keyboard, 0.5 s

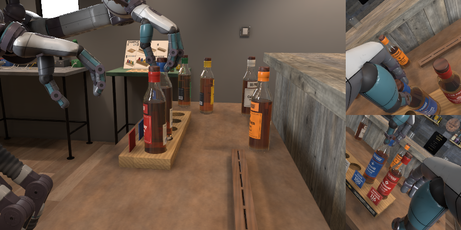R -218 138 729, 33 94 8, 91 -34 23, 60, tips 21 18 153, 30 98 155, 6 98 155. L -34 87 897, 2 100 2, -99 1 16, 17, tips 21 -40 153, 29 -77 155, 6 -77 154. Camera 335, 0 25 97, 100 0 0

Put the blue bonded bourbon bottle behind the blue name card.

L> f7 w1 x15 thumb -1 1 0
